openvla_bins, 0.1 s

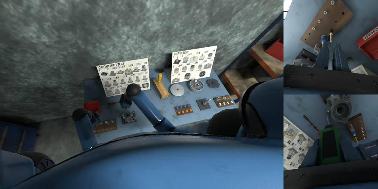R -119 66 769, -33 39 86, -14 88 -45, 46. L -319 195 812, 10 37 92, -67 -66 34, 15. Base. Camera 931, 0 -46 -89

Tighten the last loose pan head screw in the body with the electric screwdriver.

128 128 128 128 128 128 87 128 128 128 128 128 128 41 128 128 128
